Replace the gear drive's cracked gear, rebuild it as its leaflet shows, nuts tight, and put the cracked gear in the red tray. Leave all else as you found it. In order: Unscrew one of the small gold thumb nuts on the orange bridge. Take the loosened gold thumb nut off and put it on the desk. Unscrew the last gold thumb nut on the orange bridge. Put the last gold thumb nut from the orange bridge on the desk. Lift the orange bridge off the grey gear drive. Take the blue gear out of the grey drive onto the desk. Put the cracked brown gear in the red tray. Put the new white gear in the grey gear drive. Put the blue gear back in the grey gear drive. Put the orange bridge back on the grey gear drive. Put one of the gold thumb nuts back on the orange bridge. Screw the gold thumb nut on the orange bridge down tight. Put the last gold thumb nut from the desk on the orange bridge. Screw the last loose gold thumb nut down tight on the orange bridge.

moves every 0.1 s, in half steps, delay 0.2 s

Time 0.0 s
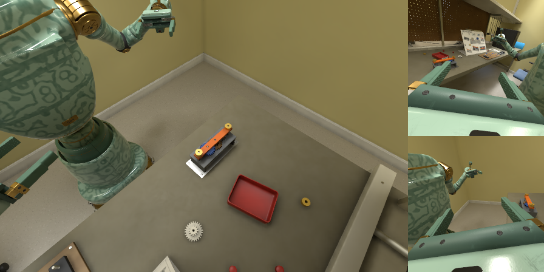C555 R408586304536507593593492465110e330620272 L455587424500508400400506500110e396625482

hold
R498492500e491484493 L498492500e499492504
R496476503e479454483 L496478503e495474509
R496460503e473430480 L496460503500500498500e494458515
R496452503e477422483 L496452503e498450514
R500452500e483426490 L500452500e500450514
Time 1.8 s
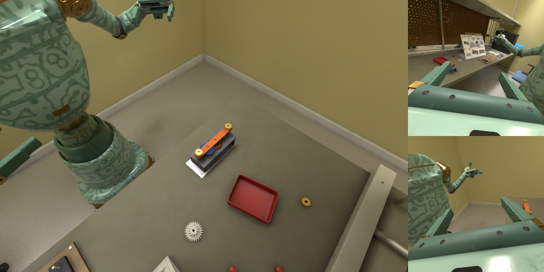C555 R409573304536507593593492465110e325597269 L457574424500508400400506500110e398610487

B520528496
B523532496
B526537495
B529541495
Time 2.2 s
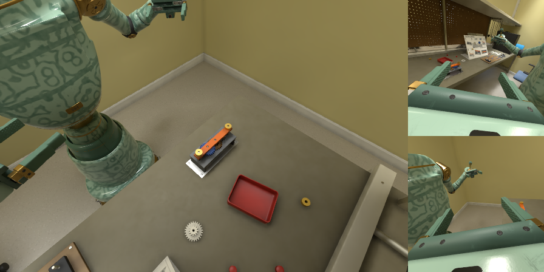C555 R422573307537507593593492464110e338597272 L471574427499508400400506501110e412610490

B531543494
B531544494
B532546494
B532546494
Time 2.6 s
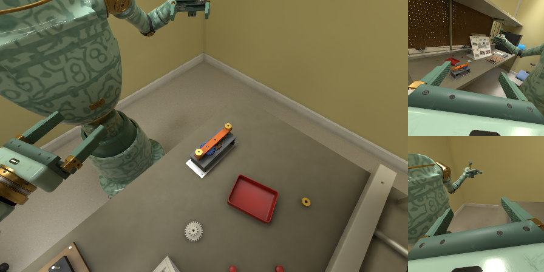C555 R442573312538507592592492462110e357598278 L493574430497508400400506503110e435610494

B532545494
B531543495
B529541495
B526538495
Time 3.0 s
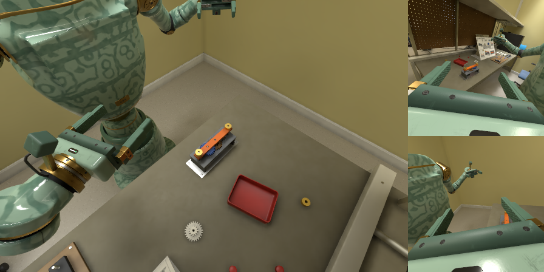C555 R464573316540507592592492461110e377597284 L516574434496508400400506505110e459610499

B524533496
B520528496
B516524497
B513518498
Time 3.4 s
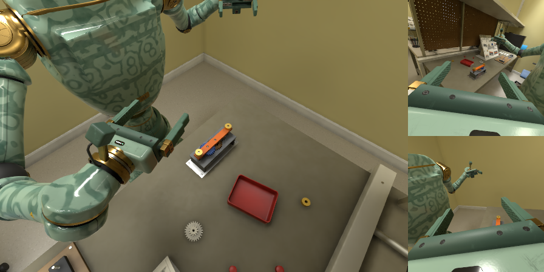C555 R480573319541507591591492460110e393597288 L534574436494508400400506506110e478610502

B509512499
hold
hold
hold
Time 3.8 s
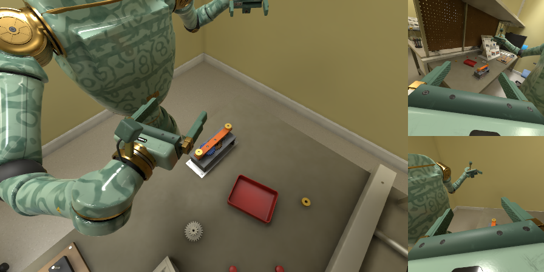C555 R486574320541507591591492459110e399597290 L541574437494508401400506507110e485610503

hold
hold
E495501
E474506
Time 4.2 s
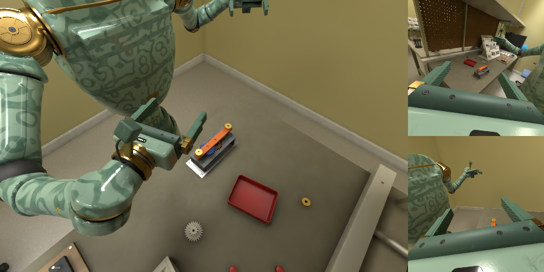C555 R486573320541507591591492459110e399597290 L540574437494508401400506507110e484610503

E442514
E410521
E391526
E391526
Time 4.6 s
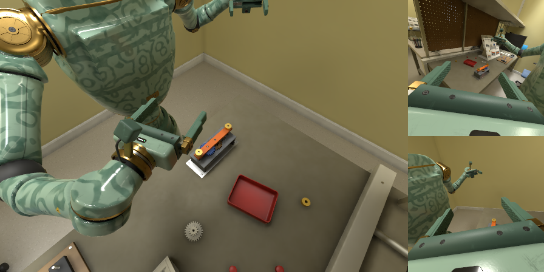C555 R485573320541507591591492459110e399597290 L540574437494508401400506507110e484610503

E411521
E444513
hold
hold
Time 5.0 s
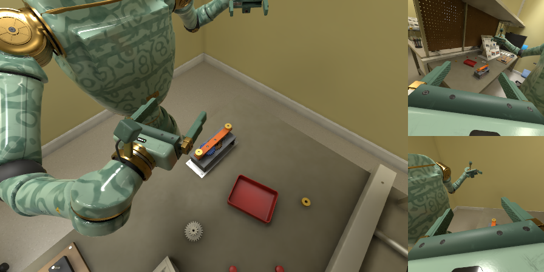C555 R485573320541507591591492459110e399597290 L540574437494508401400506507110e484610503

hold
hold
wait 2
R496518483492518506493 L493508469506522500500
R491538465482536514486 L486516435508544500500
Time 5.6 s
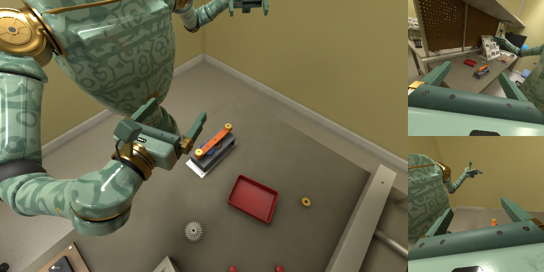C555 R485573320541507591591492459110e399597290 L540574437494508401400506507110e484610503

R487546455478544518500 L484518423511554500500
R488546454480546519493 L485516424511554500500
R487546455481546521500 L485518427511554497500
R485546454483546522493 L486518430511552494500
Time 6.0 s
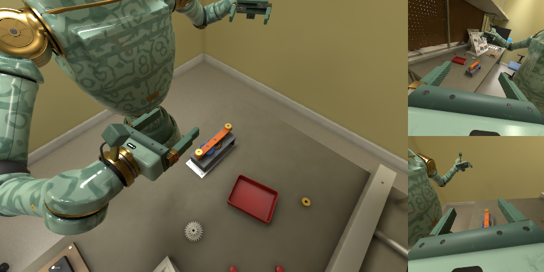C555 R484580314558520579581494442096e388596289 L538577426469513406405505532110e498605504

R485544457484542523500 L485516437511546494500
R486540460488538522500 L486516444511542494500
R484538464491536522492 L491516451510538493496e586430457
R486534465492532520500 L494514459508534491500e570460445
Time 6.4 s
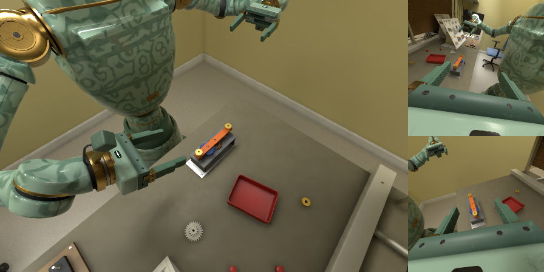C555 R481591304576541550556496417082e371590290 L535581409434522428427503568110e526586499

R486532468494530519500 L494512462507532490500e555500431
R484534467494534522492 L494512459508534488496e549526412
R478544458494542527500 L491516451509540484500e552530387
R478542456497542527500 L488518442509548478495
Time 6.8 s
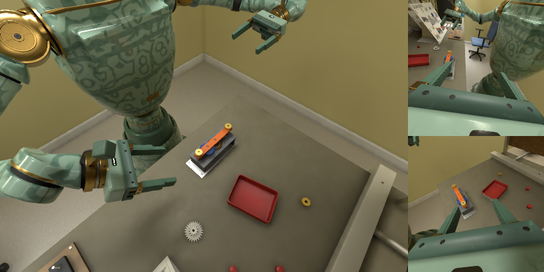C555 R478599297579555528535499406066e365585290 L533584400419530450448502585102e539584484

R486526471498526517500 L487520440510550474500
R495508490499510507500 L489518444507550471493
L489520447504550469500
R497498503 L488520448501550466492
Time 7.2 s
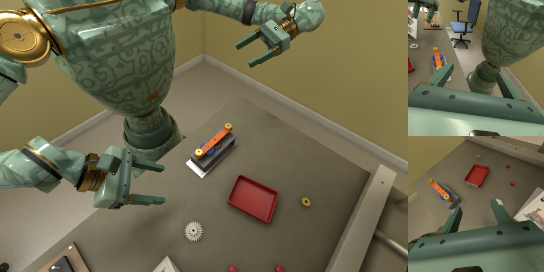C555 R475606289574567508512500401066e364583289 L531589388413546482481501598090e550583457

L488522448498550463500e517426404
L489522450494550462490e510414415
L492522452490550461500e501418422
L489522452485550460489e491438427
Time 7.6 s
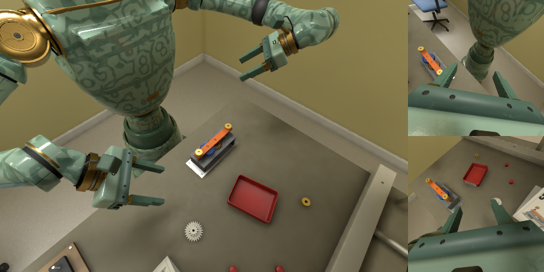C555 R475606289573567508511500401066e364583289 L528593377426566514518500598072e554568436

L488522451480550457500
L486520447476550459488
L488520443470550459500
L486522438464552462488
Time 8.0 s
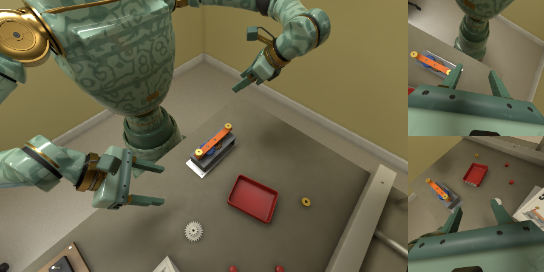C555 R475605289573567508511500401066e364583289 L526598368453584527549500587061e552559425

L483530436460556466500
L482542437461552472495
L485564451468538479500
L489570468478524488500
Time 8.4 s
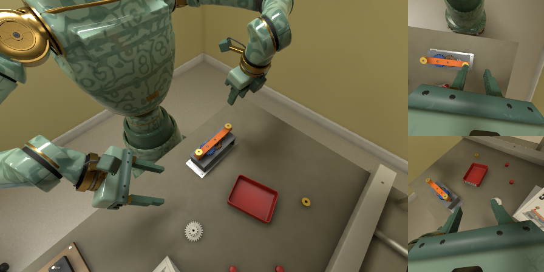C555 R475606289573567508511500401066e364583289 L523604353491599513582500557032e548557414

L494544486488512495500e500520500
hold
L499500501
hold
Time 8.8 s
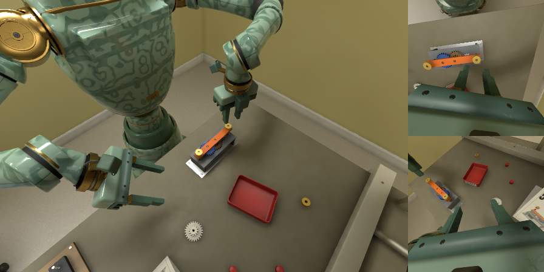C555 R475606289573567508511500401066e364583289 L521615347501600501590499543032e548561413

hold
hold
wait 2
L498534509499496501500
L496564516499492501500
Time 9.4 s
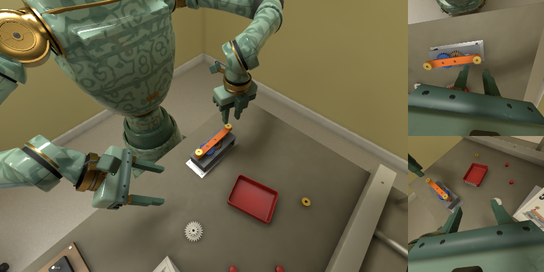C555 R475605289573567508511500401066e364583289 L521615347500600500590500544032e548561414

L496566513
L497548506500496500500
L497526503
L499508501500500500468
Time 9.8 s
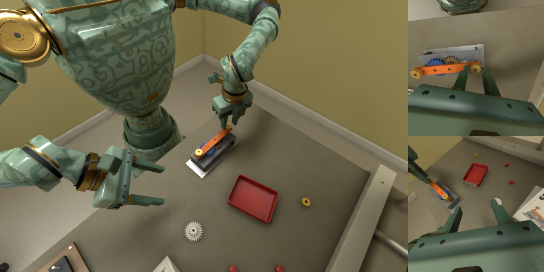C555 R475606289573567508511500401066e364583289 L521628349500600500588500548032e548569416

L499500501
hold
hold
L500498500500492500500
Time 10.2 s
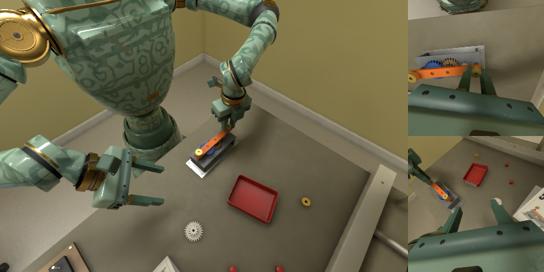C555 R475605289573567508511500401066e364583289 L520629349500600500588500547021e548569416

L500498500500452500500
L500498500500410500500e496530504
L500498500497390500500
L500498500497386500500
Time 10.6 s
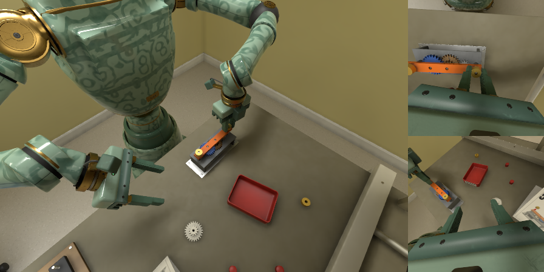C555 R475606289573567508511500401066e364583289 L520629349500600500567500574021e548572416

L500498500497384500500
L500498500497384500500e496518502
L500498500497386500500e499506501
L500498500497386500500e499504501
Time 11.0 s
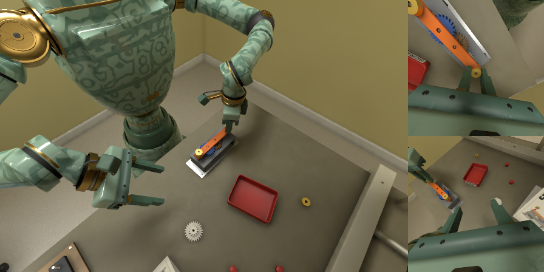C555 R475606289573567508511500401066e364583289 L521629349500600500489499599020e546578416

L500498500497386500500e500502500
L500498500497386500500e501500501
L500498500497384500500e501498501
L501498499497384500500e500500500
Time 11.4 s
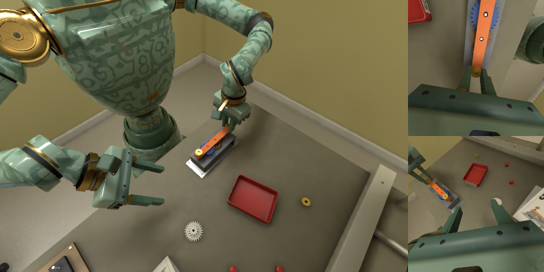C555 R475606289573567508511500401066e364583289 L520629349499600500419499558020e546578416

L501498499497386500500e500500500
L501498499499386499500e500500500
L501498499499384499500e500498500
L501498499497384500500e500500500
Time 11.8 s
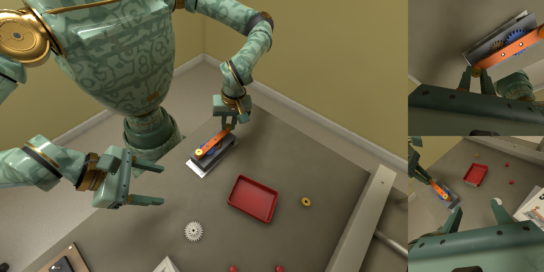C555 R475605289573567508511500401066e364583289 L520629349499600500402499478020e546578417

L501498499497386500500e500502500
L501498499497386500500e500502500
L501498499499384501500e500498500
L501498499497384500500e500500500
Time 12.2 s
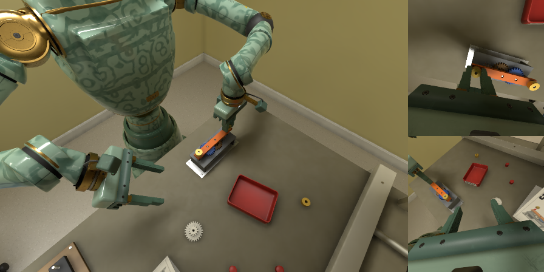C555 R475606289573567508511500401066e364583289 L520629349500600500443500418020e546578417

L501498499499386499500e500500500
L501498499499386499500e500498500
L501498499497384500500e501496501
L501496499497384500500e501500501
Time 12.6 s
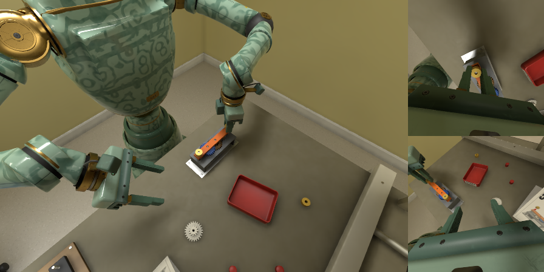C555 R475605289573567508511500401066e364583289 L520629349500600500534501406020e546578416

L501496499497386500500e499504501
L501496499497394500500
L500496500497432500500
L500496500499474499500
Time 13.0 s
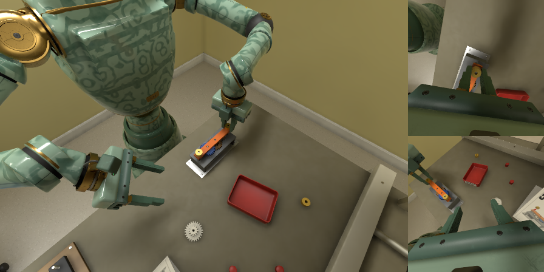C555 R475605289573567508511500401066e364583289 L520629349499600500592501461020e546579416

hold
hold
L500496500500500500515
L500496500500500500512
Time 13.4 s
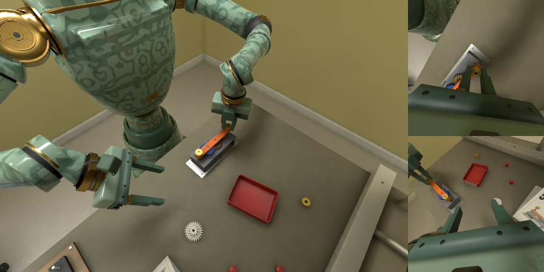C555 R475605289573567508511500401066e364583289 L520629349499600500596501472020e546580417

hold
hold
L500500503500508500500
L500500503500548500500
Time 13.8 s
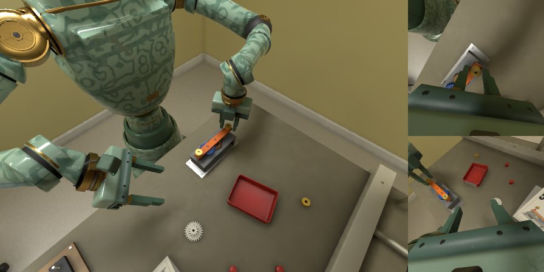C555 R475606289573567508511500401066e364583289 L520628349499600500596501472032e546580416

L500500500501590499500
L500500500501610499500
L499500501500614500500
L499498501500614500500
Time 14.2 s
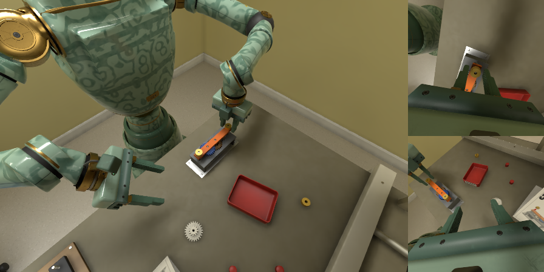C555 R475606289573567508511500401066e364583289 L521629349500600500568500426032e547576416

L499498501500614500500
L500498500501616499500
L501500501501616499500
L499498501500614500500
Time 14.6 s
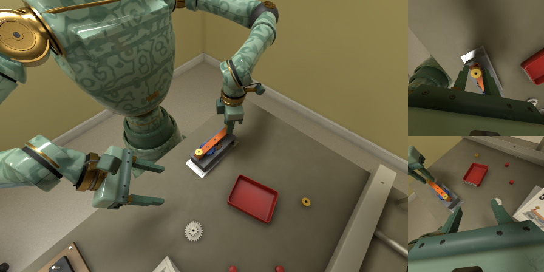C555 R475606289573567508511500401066e364583289 L520629349500600500500500400032e548571416

L499498501501614501500
L500498503503614500500
L500500503501614499500
L499500501500614500500
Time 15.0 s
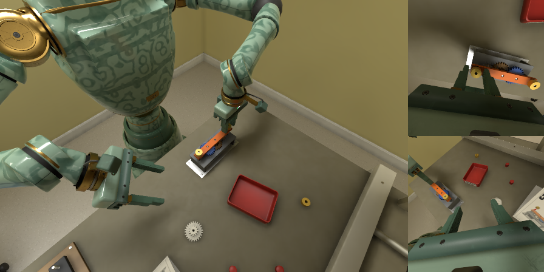C555 R475606289573567508511500401066e364583289 L521629349500600500419500442032e548563415

L500498500500616500500
L500498500500616500500
L499498501501614501500
L500498503503614500500
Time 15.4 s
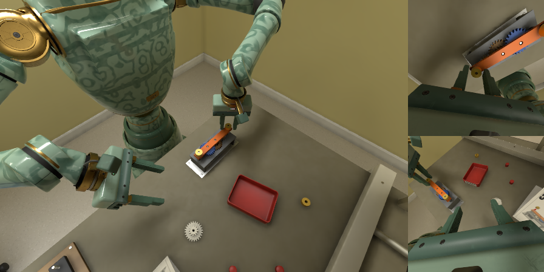C555 R475606289573567508511500401066e364583289 L520629349500600500403500523032e548557414

L501500501501614499500
L500500500500614500500
L500498500501614501500e499488499
L499498501501616501500
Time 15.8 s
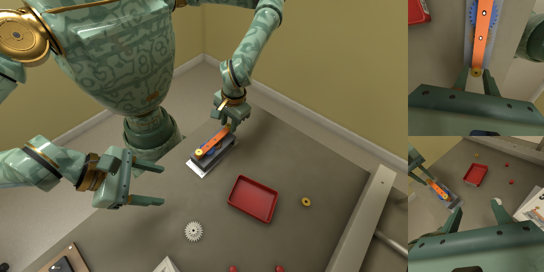C555 R475606289573567508511500401066e364583289 L521629349500600500452500588032e548552413

L499500501500616500500
L500500500500614500500
L499498501503614500500
L501498501501614499500
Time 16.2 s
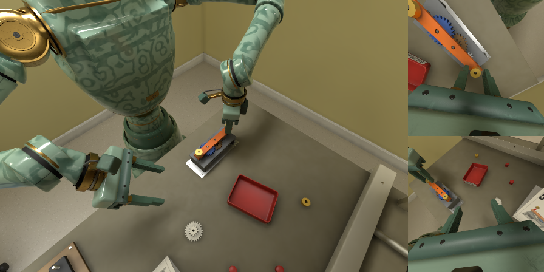C555 R475606289573567508511500401066e364583289 L520629349499600500534501594032e547549412

L500500500500608500500
L499498501500568500500
L499498501500526500485
hold
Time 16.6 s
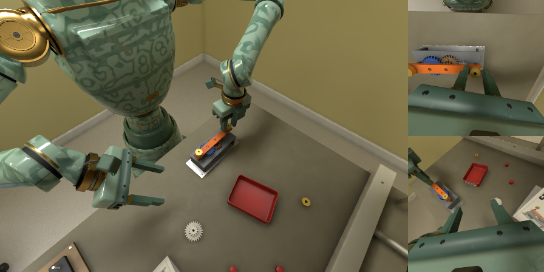C555 R475606289573567508511500401066e364583289 L521629349500600499587501549032e546546411

hold
hold
L503500503501490499500
L503500503500452500495
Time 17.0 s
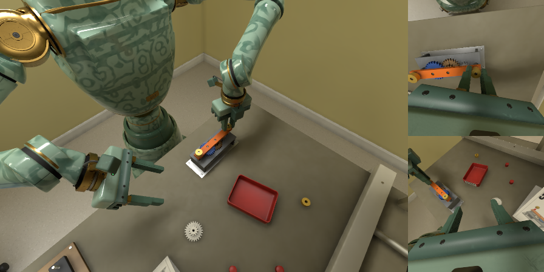C555 R475606289573567508511500401066e364583289 L520629349499600499588501547021e546546411

L503500503500410500500
L503500503500388500500
L503500503500382500500
L503500503500382500500
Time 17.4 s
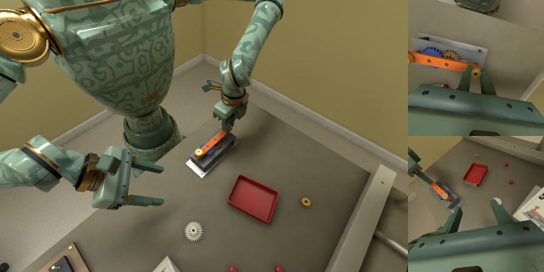C555 R475606289573567508511500401066e364583289 L520629349500600500552500585021e547548412

L503500503499382499500
L503498503499382499500
L503498503499382499500
L503498503497382500500
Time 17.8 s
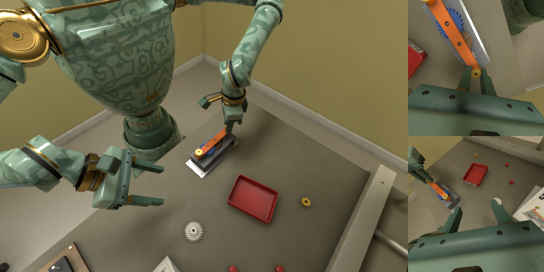C555 R475606289573567508511500401066e364583289 L520629349500600500480500598021e547551412

L503498503497382500500
L503498503499382499500
L503498503500382500500
L503498503500382500500
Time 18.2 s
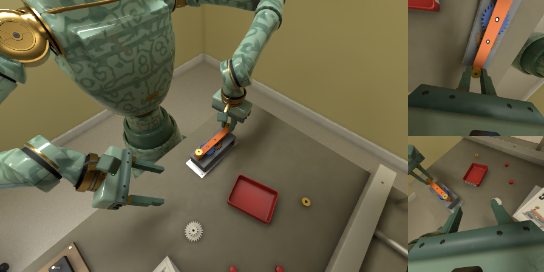C555 R475606289573567508511500401066e364583289 L520629349499600500409500541021e548556414

L502498504499382499500
L500498503499382499500
L500498503500382500500
L500498503499384501500
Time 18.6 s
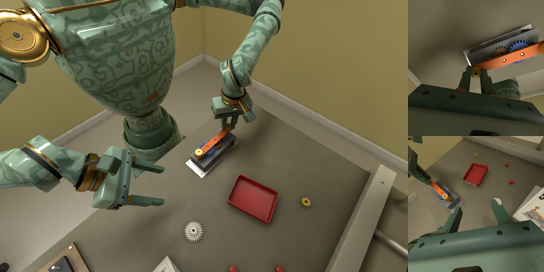C555 R475606289573567508511500401066e364583289 L520629349500600500409500458021e548561415

L500498503499384501500
L499498501499384501500
L499498501497384500500
L500496500497386500500
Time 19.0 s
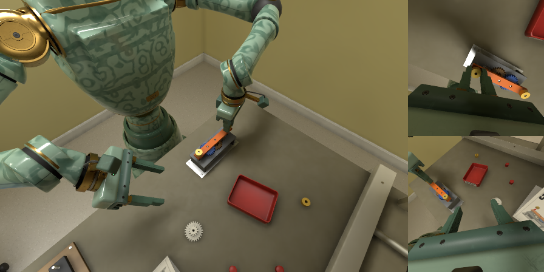C555 R475606289573567508511500401066e364583289 L521629349500600500462500408021e548565415

L500496500499386501500
L500496500499384501500e494538503
L499496499497384500500
L499496499497386500500
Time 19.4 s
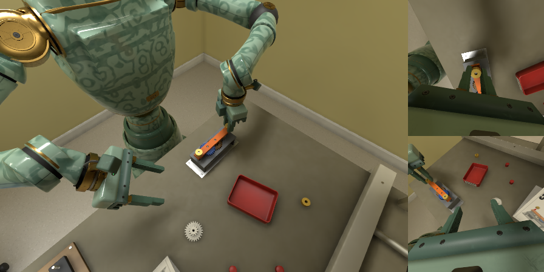C555 R475606289573567508511500401066e364583289 L521629349500600501553501415021e547573416

L499496499497394500500
L500496497497432500500
L500496497497474500500
hold
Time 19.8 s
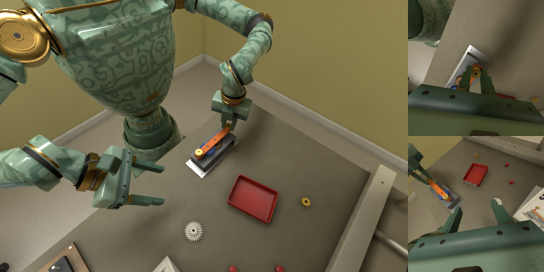C555 R475605289573567508511500401066e364583289 L520629349500600501595501470021e546579416

hold
L500496497497502500515
L500496497497502500511
hold
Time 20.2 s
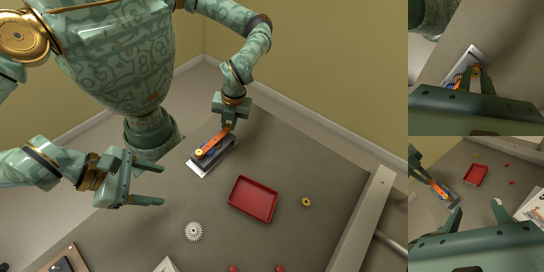C555 R475605289573567508511500401066e364583289 L520629349500600501596501473021e546580416

L499500501500502500500
L500500503500508500500
L500500503500548500500
L500500500501590499500
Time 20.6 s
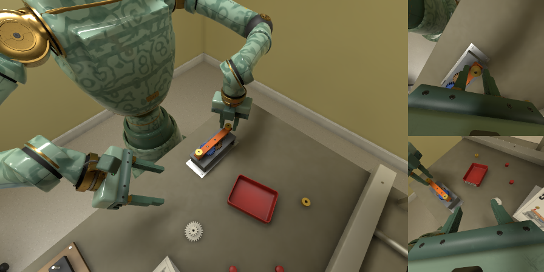C555 R475606289573567508511500401066e364583289 L520628349500600500596500471032e546579416

L499500501501610499500
L499498501500614500500
L500498503500616500500
L499498501501616499500
